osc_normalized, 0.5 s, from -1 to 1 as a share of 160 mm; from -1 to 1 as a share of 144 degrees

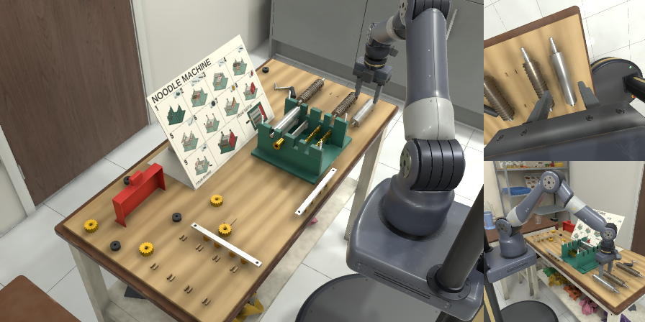R 331 -471 849, 0 1 -100, -99 11 0, 54. Base. Camera 47 876 1791, 35 -63 -69, -87 -50 1

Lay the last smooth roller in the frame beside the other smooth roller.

[-0.005, -0.003, -0.057, 0.000, 0.000, 0.000, 0.01, 0.000, 0.000, 0.000]
